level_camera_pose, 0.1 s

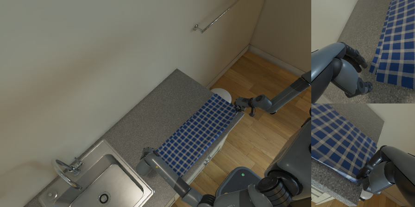R 418 1332 701, 0 100 -1, -72 1 70, 0, tips 16 38 123, 24 49 124, 6 51 124, -13 47 121. L -166 1295 378, -5 100 0, -3 0 -100, 34, tips 17 -22 123, 26 -72 124, 6 -72 125, -15 -73 121. Camera 2276, -9 86 50, 99 11 0
R604833425500600499428501570000t500500500i500500500m500500500r500500500 L459824344495600500497500400034t500500500i500500500m500500500r500500500

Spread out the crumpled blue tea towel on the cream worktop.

R606833427500600499429501570000t506533484i498481490m500492495 L460824346496600500488499401034t500501500m500500499
